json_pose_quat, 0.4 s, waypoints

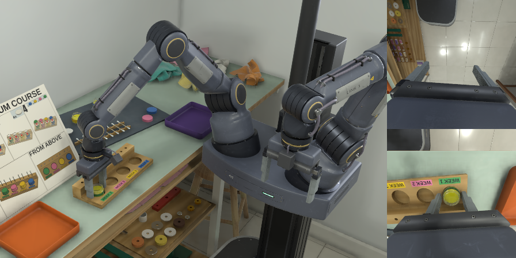R 505 -348 33, 0 0 -100, 99 16 0, 50. L 396 204 264, 0 0 -100, 0 100 0, 110. Base. Camera 1292 570 977, -69 -50 -52, -61 79 5
{"right": {"position": [0.505, -0.348, 0.033], "rotation": [0.002, -0.648, -0.762, 0.000], "gripper": 0.050}, "left": {"position": [0.396, 0.204, 0.264], "rotation": [0.001, 0.000, -1.000, 0.000], "gripper": 0.110}, "base": [0.000, 0.000, 0.000]}

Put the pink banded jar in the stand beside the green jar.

{"right": {"position": [0.483, -0.372, 0.069], "rotation": [-0.001, -0.648, -0.762, 0.001], "gripper": 0.058}, "left": {"rotation": [0.000, 0.000, -1.000, 0.000]}}
